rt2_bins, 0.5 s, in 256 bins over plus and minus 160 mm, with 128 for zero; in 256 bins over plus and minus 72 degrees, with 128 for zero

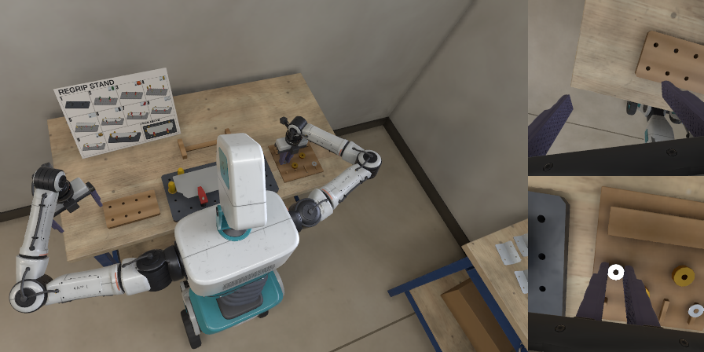R 397 -403 12, 0 0 -100, -5 -100 0, 22. L 354 422 169, 1 0 -100, 35 -94 0, 128. Base. Camera -234 197 1328, 39 -32 -87, -40 -90 15

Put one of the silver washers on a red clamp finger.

0 128 128 147 128 128 128 220 128 128 128 128 128 128 0 128 128 128
